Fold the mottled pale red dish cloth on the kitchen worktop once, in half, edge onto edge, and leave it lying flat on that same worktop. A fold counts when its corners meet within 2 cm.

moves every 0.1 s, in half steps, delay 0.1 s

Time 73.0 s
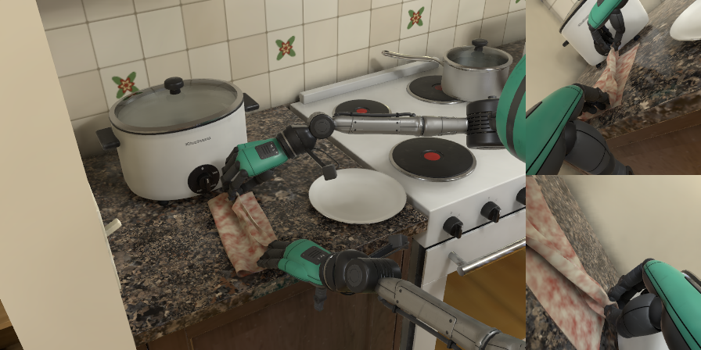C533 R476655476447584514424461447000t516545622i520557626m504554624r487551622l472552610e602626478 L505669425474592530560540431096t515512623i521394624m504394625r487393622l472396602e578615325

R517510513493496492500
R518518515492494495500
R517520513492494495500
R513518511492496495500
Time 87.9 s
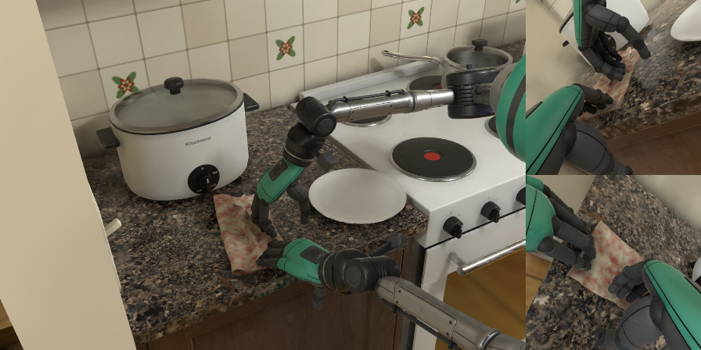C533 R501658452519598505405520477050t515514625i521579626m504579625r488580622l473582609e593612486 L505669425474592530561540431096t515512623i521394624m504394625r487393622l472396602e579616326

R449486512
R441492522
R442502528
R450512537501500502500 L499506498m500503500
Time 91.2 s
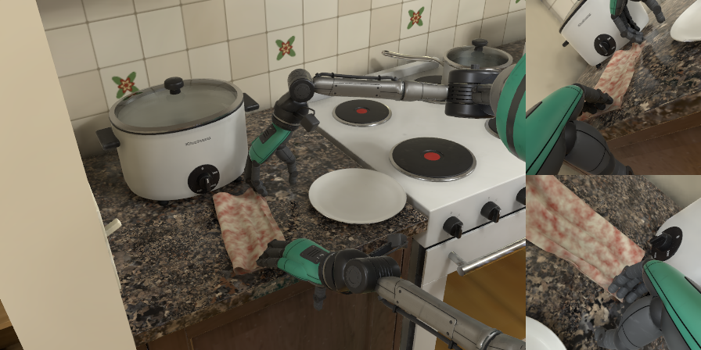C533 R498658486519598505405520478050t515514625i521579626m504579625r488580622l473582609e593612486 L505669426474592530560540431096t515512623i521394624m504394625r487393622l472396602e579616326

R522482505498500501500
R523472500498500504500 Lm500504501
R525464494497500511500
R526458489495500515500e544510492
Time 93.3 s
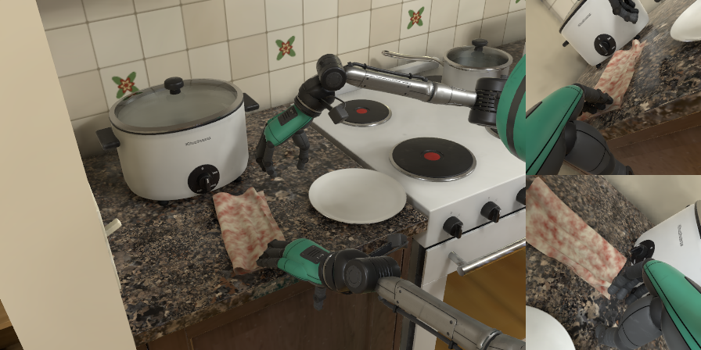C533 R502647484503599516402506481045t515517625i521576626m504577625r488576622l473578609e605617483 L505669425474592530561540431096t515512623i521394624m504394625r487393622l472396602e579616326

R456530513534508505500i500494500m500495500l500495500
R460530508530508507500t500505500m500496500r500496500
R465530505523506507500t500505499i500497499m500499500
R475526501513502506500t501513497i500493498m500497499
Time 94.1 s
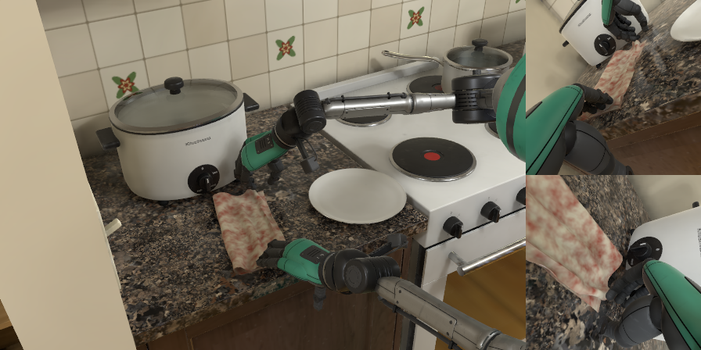C533 R489657488500591541401505490023t516530623i521566625m504569625r488570622l472572609e596615485 L505669425474592530561540431096t515512623i521394624m504394625r487393622l472396602e579616326

R492512498
R495508499t500498500
R496506498
hold
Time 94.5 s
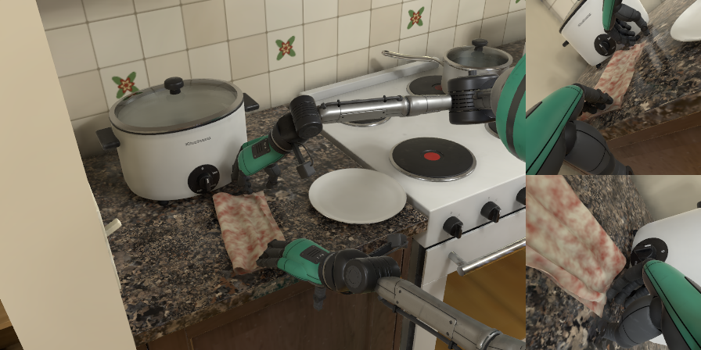C533 R487659487500591541401505490030t515525625i521569625m504570626r488570622l472572609e594615485 L505669425474592530561540431096t515512623i521394624m504394625r487393622l472396602e579616326

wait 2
R501500502
R504500502
R508500502
R511500503
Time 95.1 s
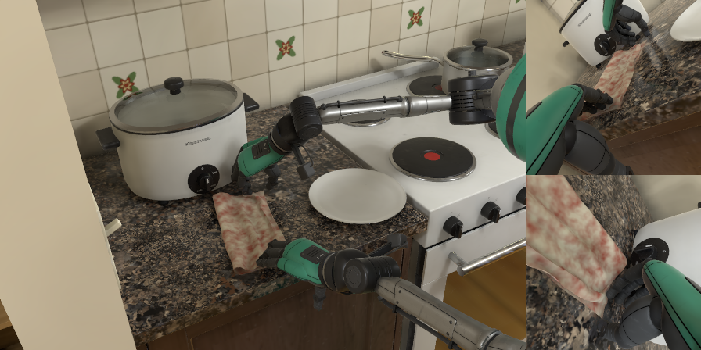C533 R488660487500591541401505490030t515525625i521569625m504570626r488570622l472572609e594615485 L505669425474592530561540431096t515512623i521394624m504394625r487393622l472396602e579616326

R514502503
R514500503
R514500503
R511500503
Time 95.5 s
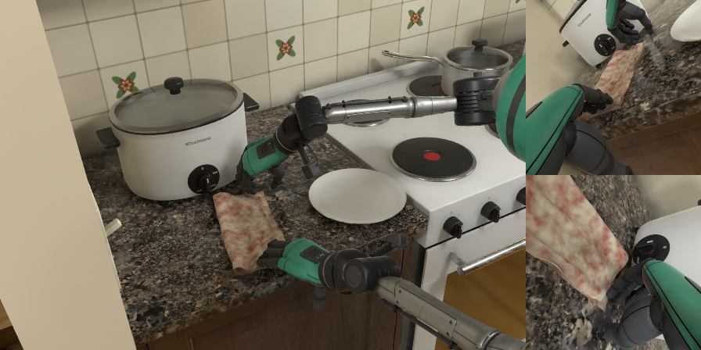C533 R490660488500591541401505490030t515525625i521569625m504570626r488570622l472572609e597616484 L505669425474592530561540431096t515512623i521394624m504394625r487393622l472396602e579616326

R508500502
hold
hold
hold
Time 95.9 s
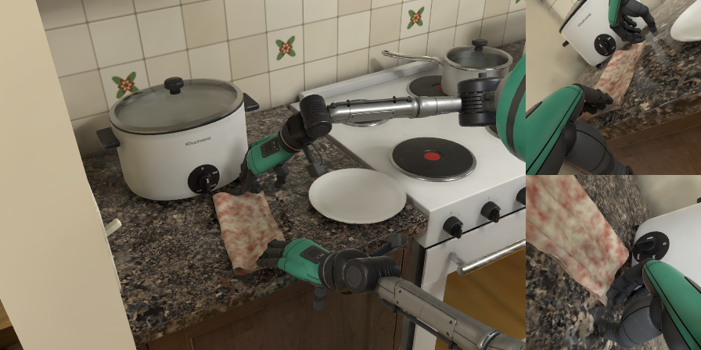C533 R492660488500591541401505490030t515525625i521569625m504570626r488570622l472572609e599616484 L505669425474592530561540431096t515512623i521394624m504394625r487393622l472396602e579616326

R503502501
R505504501
R508502502
R507500500
R505500501
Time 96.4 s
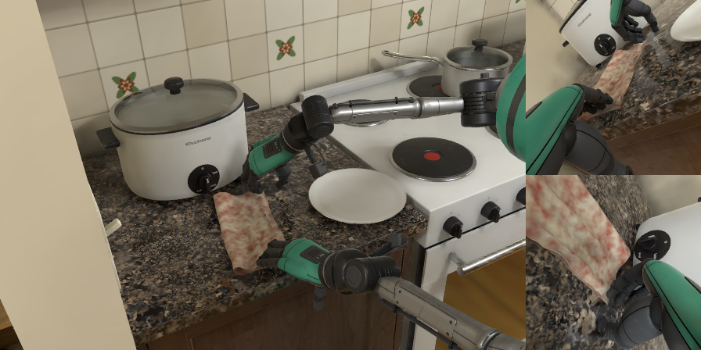C533 R493660489500591541401505490030t515525625i521569625m504570626r488570622l472572609e600616484 L505669425474592530561540431096t515512623i521394624m504394625r487393622l472396602e579616326

hold
hold
hold
R500494500499500498500t500499500i500501500m500501500r500501500 L501498497
R502488499t500497500i500502500m500502500r500503500l500502500 L501488495
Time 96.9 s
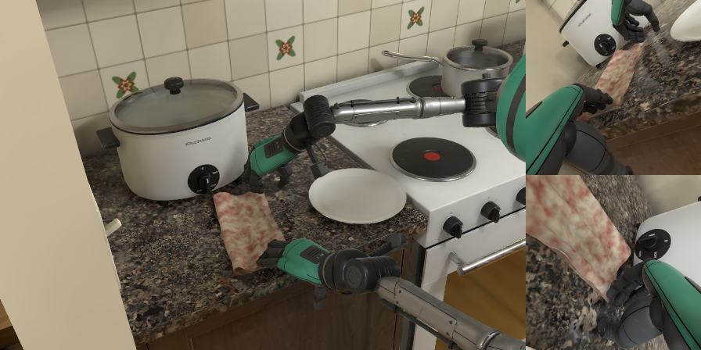C533 R494660489500591541401505490030t515525625i521569625m504570626r488570622l472572609e601617484 L505669425474592530561540431096t515512623i521394624m504394625r487393622l472396602e579616326

R504476500496498500500t500496500i500504500m500504500r500504500l500503500e508490505 L501474490
R510466501492498502500t500498500i500502500m500502500r500502500l500502500e514496501 L505462485m500501500
R518450499485496502500t500494500i500506500m500506500r500506500l500506500e517516490 L509448476m500497499
R526438496479492501500t500498500i500502500m500502500r500502500l500502500e515522486 L513438467
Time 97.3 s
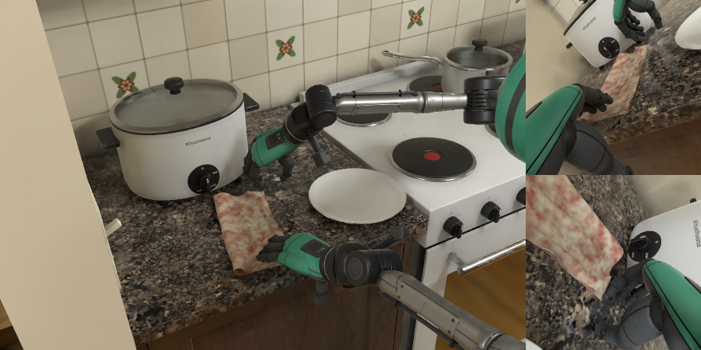C533 R495655489499593537401504488037t515521625i521573625m504573626r488573622l472575609e602615484 L505663423474592530561539431096t515512623i521394624m504397626r487393622l472396602e578615322

R530428491475490501500t500493500i500506500m500506500r500507500l500506500e516518488 L517430459
R532424488471488501500t500498500i500501500m500501500r500501500l500501500e515510493 L521428454m500499500
R535422488469488503500t500493500i500506500m500506500r500506500l500505500e513508494 L526428454m500499500
R535426488470488504500t500499500i500501500m500501500r500501500l500501500e509506495 L527432456
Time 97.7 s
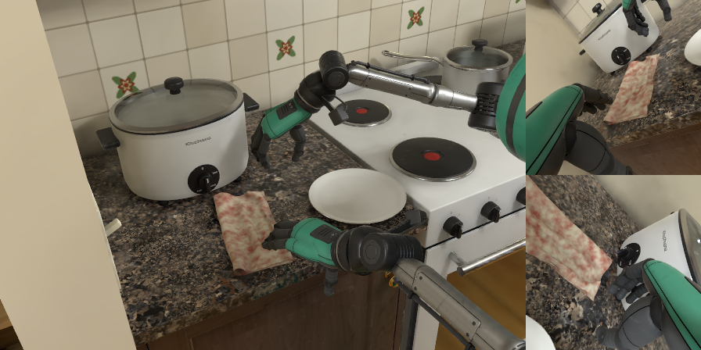C533 R501641486496598519402500480047t515516625i521577625m504578626r488578622l472580609e605619482 L509649415474592530561540431096t515512623i521394624m504394625r487393622l472396602e577611310

R533432489473490505500t500494500i500506500m500506500r500506500l500507500 L528436462e497456445
R532440490475494506500t501499500i500501500m500501500r500501500l500502500 L525446468e497450453
R526454493480496502500t501493500i500507500m500507500r500507500l500507500 L522462478
R520470495488498500500t500489500i500511500m500511500r500510500l500508498 L515474486
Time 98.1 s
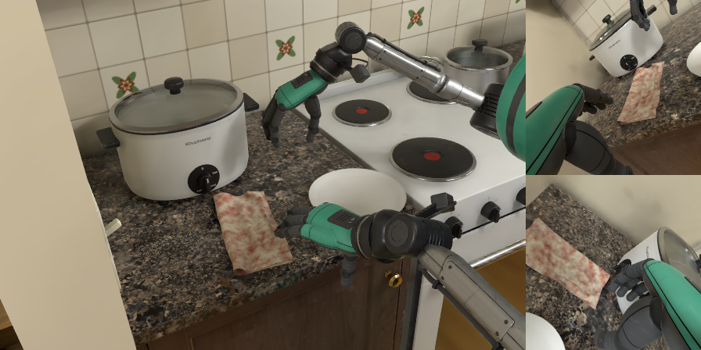C533 R508628483491600501404491475056t515512625i521582625m504582626r488583622l472585609e607621481 L514637407474592530561540431096t515512623i521394624m504394625r487393622l472396602e577604299

R511486498495500499500t500489500r500511500l500508498
Rl500505498 L501496497
hold
Ri500501500
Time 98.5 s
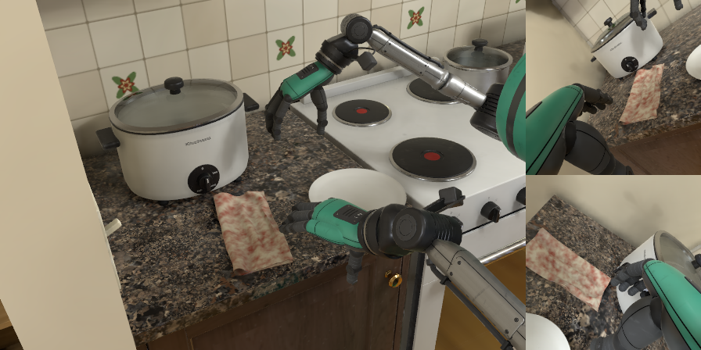C533 R510625483491600498404490475077t515501625i521593626m504593626r487594622l473592608e608621480 L516635406474592530561539431096t515512623i521394624m504394625r487393622l472396602e577602296

hold
hold
hold
hold
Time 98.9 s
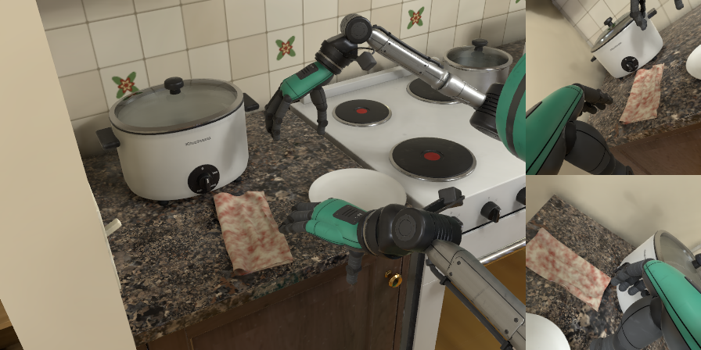C533 R510625483491600498404491475078t515500625i521593626m504593626r487594622l472594607e608621480 L516635406474592530561539431096t515512623i521394624m504394625r487393622l472396602e577602296

hold
hold
hold
hold
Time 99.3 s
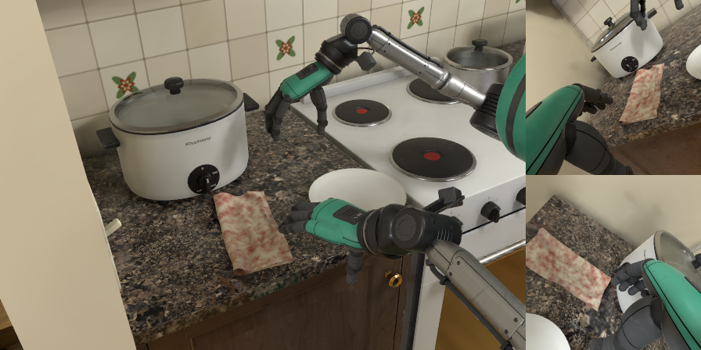C533 R510625483491600498404491475078t515500625i521593626m504593626r487594622l472594607e608621480 L516635406474592530561539431096t515512623i521394624m504394625r487393622l472396602e577601296

done
